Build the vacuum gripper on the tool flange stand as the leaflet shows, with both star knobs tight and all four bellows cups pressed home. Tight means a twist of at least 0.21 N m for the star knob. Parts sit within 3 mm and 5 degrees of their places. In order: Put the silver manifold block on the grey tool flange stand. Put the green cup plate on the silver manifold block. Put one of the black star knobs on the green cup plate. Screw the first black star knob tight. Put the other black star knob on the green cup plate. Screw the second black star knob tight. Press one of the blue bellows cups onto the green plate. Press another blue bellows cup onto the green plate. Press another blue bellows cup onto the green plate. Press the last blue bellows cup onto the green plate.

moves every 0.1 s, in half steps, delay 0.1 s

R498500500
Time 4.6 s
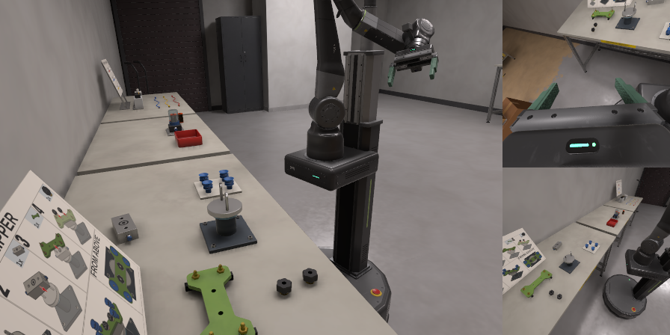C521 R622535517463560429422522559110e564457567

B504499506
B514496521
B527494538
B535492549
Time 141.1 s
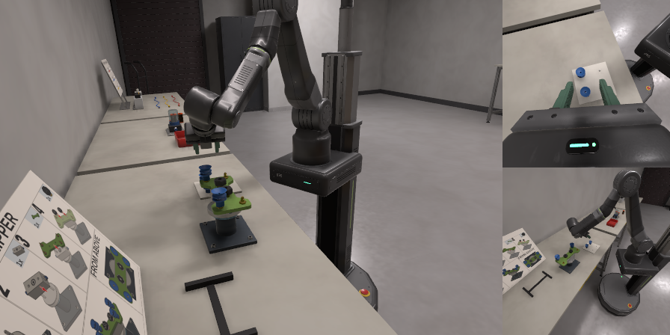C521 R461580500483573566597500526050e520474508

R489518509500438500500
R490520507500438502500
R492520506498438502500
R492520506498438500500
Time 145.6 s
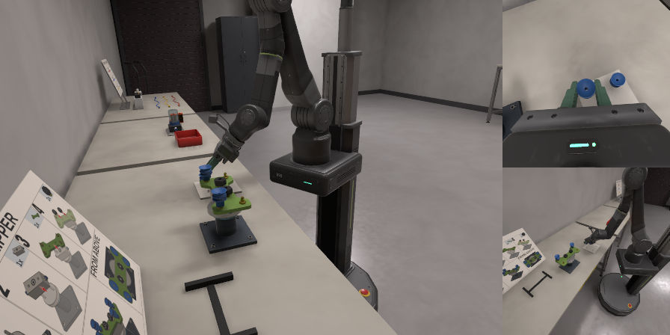C521 R459592496432573499498500600030e524465528

R538424430500474500500
R544436422500474500500
R549446417500474500500
R549454413500474500500
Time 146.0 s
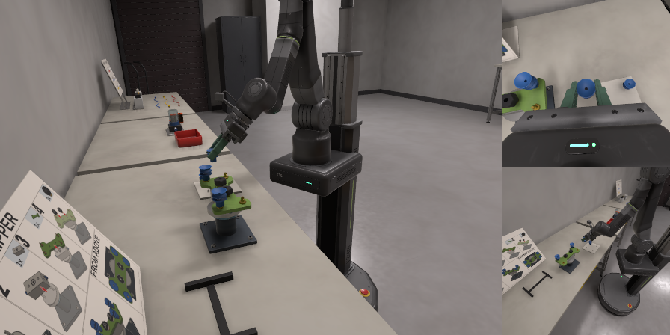C521 R468576480433573485478500597031e538460533

R551462409500472500500
R553470407500472500500
R553476407498474500500
R553484407498474500500
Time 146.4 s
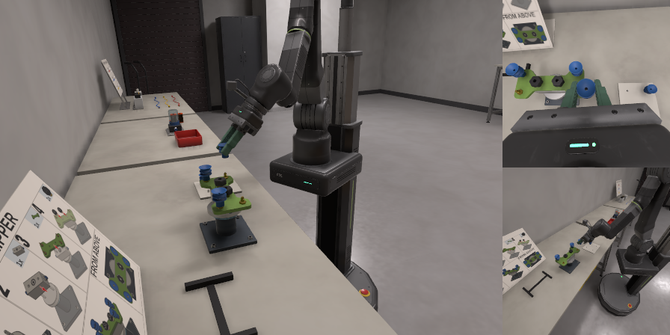C521 R479568459438573472458499591031e543460532

R555490405500474500500
R555496405500474500500
R555506407498474500500
R548520419498480500500
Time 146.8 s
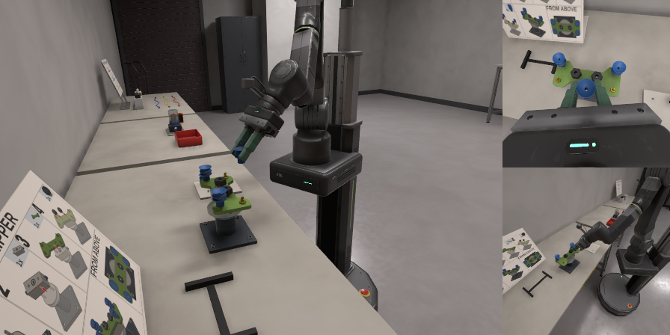C521 R491567438444573460441499581031e545463523

R540530434500488498500
R524532461500494498500
R509528488
R500516502
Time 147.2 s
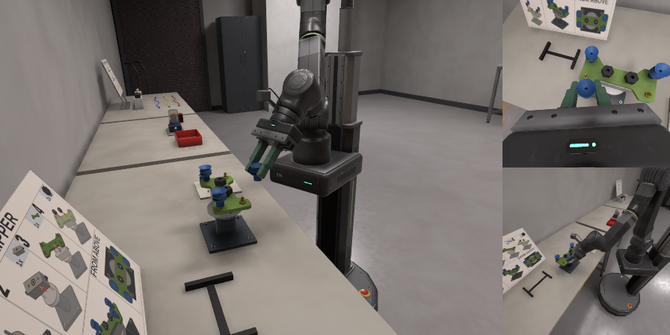C521 R499573426448573456435499576031e545466513

hold
hold
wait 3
R498498504
hold
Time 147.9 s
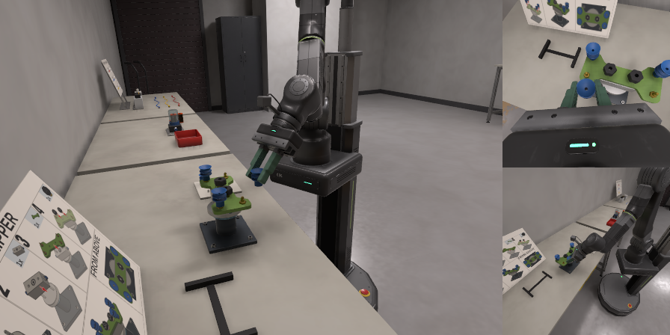C521 R499575426448573456435500576031e544466513

hold
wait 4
R492498496
R481498485
R467500474
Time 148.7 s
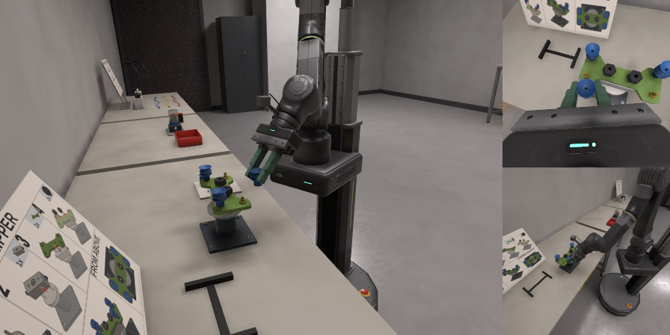C521 R497574425448573456435500576031e543467511

R460502468
R465506474
R481512487
R492512496
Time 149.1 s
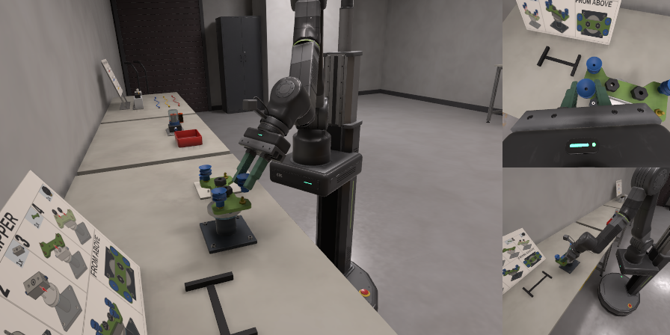C521 R490576419448573456435500576031e540470506

R498512500
R500510502
R502510504
R502514504
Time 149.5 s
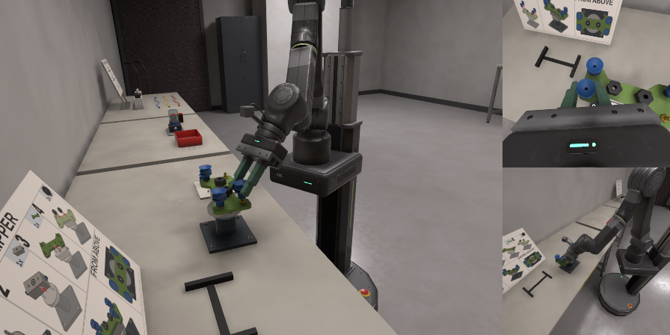C521 R489579418448573456435500576031e539471504

R500516502
R500516502
R500518504
hold
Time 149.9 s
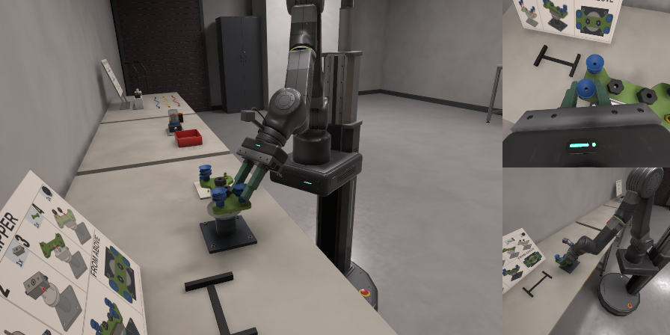C521 R489581418447572455435500576031e538472503

hold
R500512502
R500506502
R500500502
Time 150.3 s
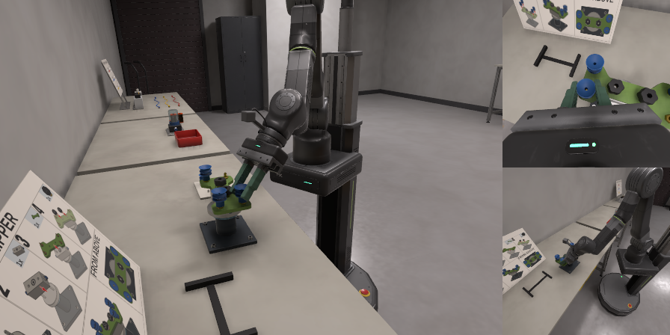C521 R489581418448572455435500576031e538472503

R500496502
hold
hold
hold
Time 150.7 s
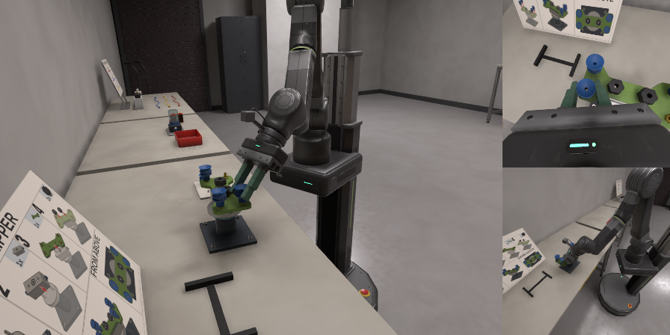C521 R489581418448573455435500576031e538472503

R500498502500500500512
hold
hold
hold
hold
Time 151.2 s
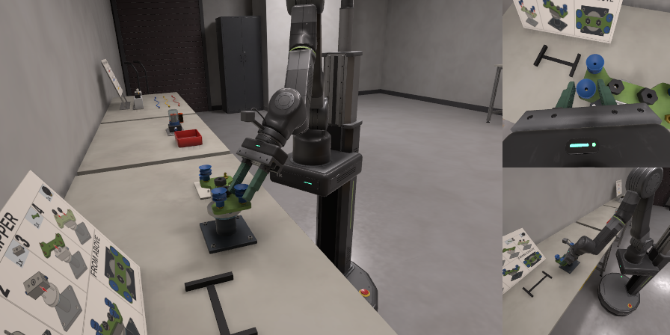C521 R489581418448573456435500576043e538472503

hold
R500486504
R500472506
R497454514
R490440530500504500500
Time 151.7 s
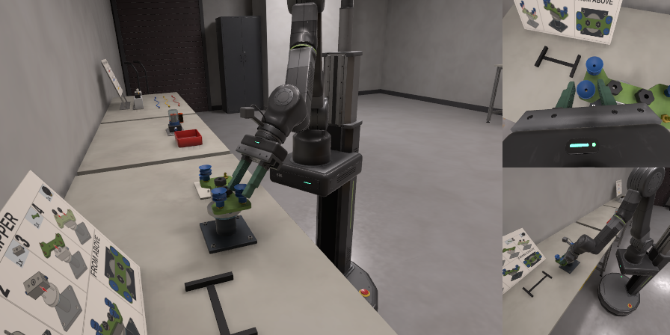C521 R489577419448573456435500576043e540470507

R479444559500510500500
R467454586500516500500
R461468598500520500500
R460480602500522500507
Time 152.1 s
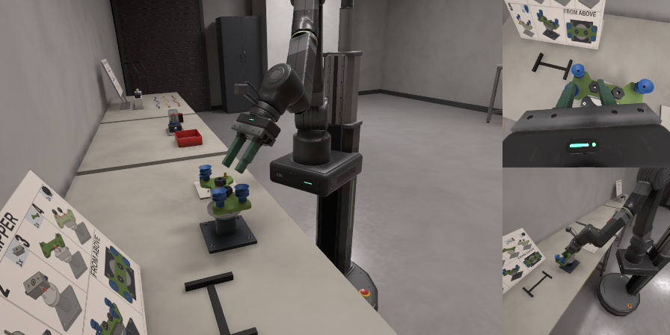C521 R483566433445573460442500581043e542463521

R460490604500522500500
R460496602502524500500
R460500602502524500500
R460504602500522500500
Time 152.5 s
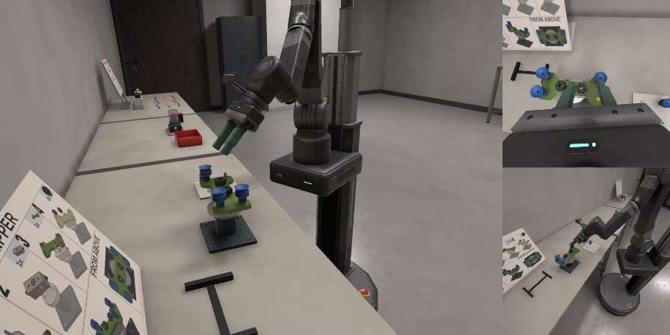C521 R475564455439573470456500590046e542460533

R460510604500522500500
R460514602502524500500
R463518600502524500500
R463524600500522500500
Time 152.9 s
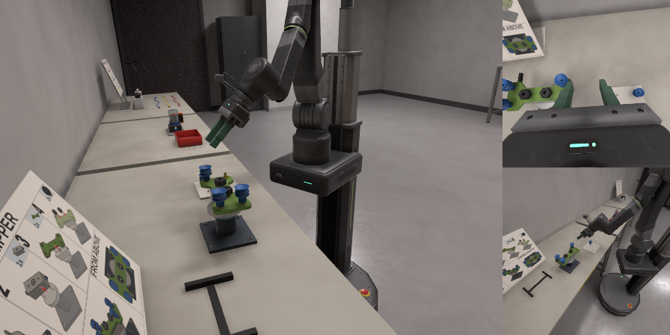C521 R466566478435574481473500596050e542459540

R463530600500522500500
R465536596500522500500
R465544592502522500500
R467552588502524500500
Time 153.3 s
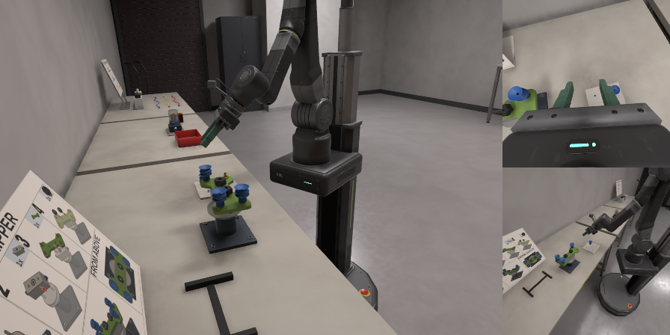C521 R458574499433574492489500599050e536459542

R472564579500522500500
R476574567500520500500
R483578547500514500500
R490574528500506500500
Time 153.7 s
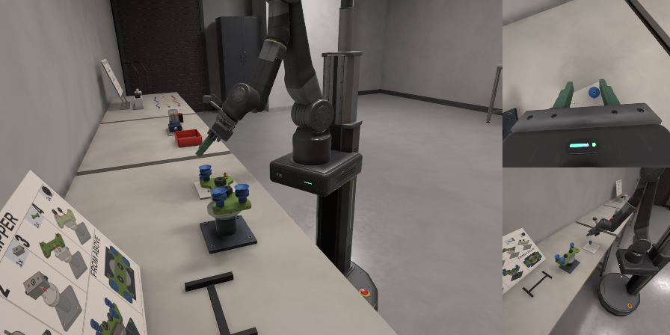C521 R451589516433574503505500600050e518464539

R497556512500502500500
R502534502
R502516500
hold
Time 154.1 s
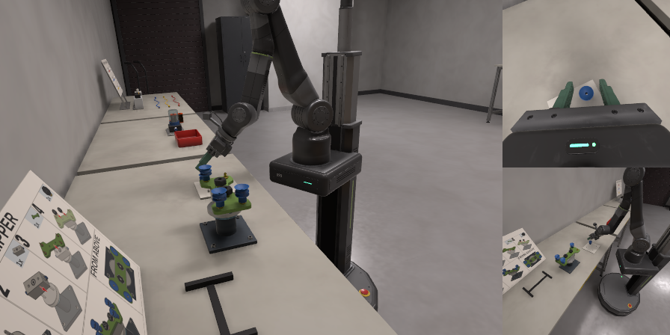C521 R451600518433574504507500600050e507469536

hold
hold
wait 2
R502498498
hold
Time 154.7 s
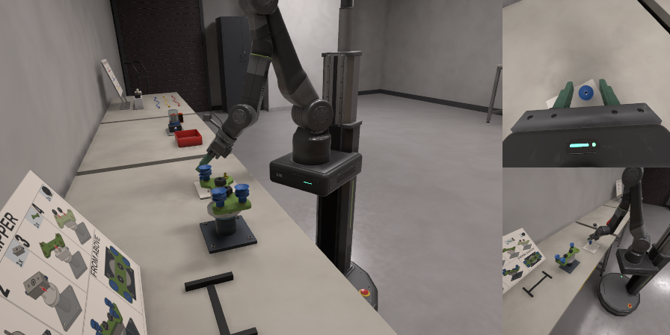C521 R451600518433574504507500600050e507469536

hold
R502500500
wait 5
R502512498
R502526498
R500538498
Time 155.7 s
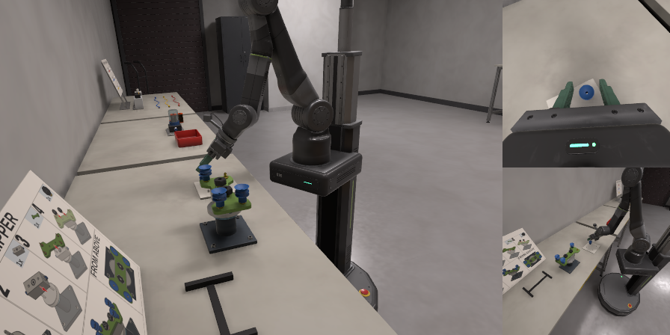C521 R451602518433574504506500600050e503471535

R500542498
R502536500500500498500
R502524500500500498460
R502510500500500500460
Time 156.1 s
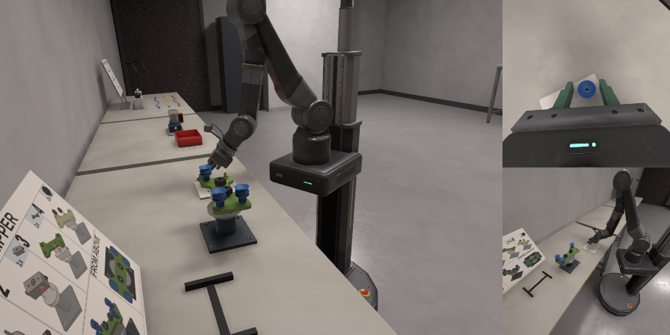C521 R451610517433574505507500600050e495477531

R502502500500500500460
hold
R502498500500500500465
hold
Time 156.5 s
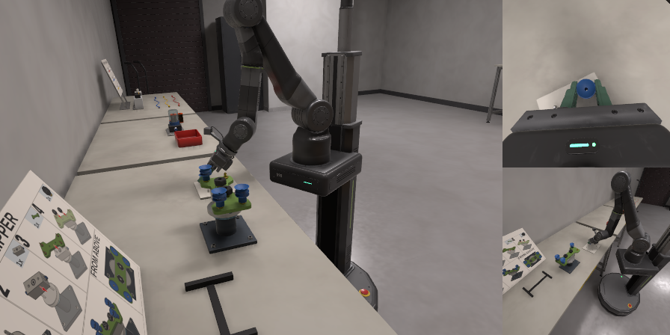C521 R451611517434575505507500600027e494478531

hold
hold
hold
hold
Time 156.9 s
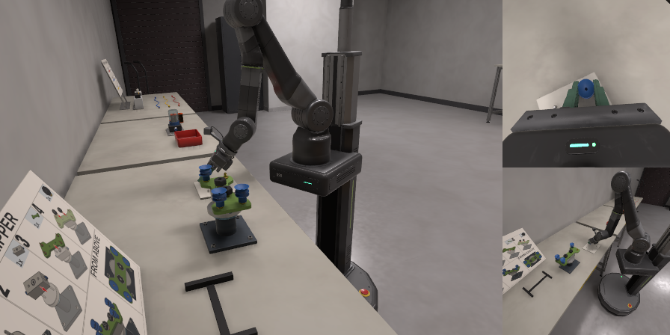C521 R451611517434575505507500600027e495478531

hold
R502488500
R504472500
R508446492500496502500
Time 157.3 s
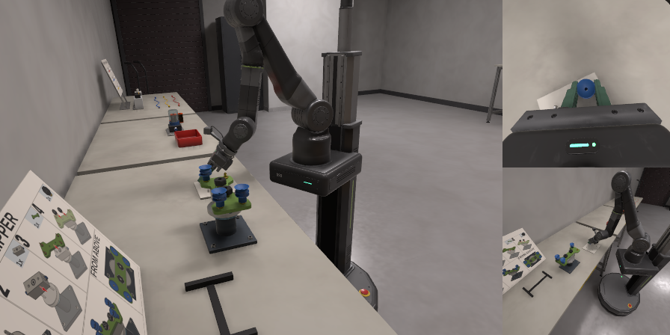C521 R451609517434575505507500600030e498475532

R513426481500490502500
R526418463500484500500
R537420444500478500500
R544430432500476500500
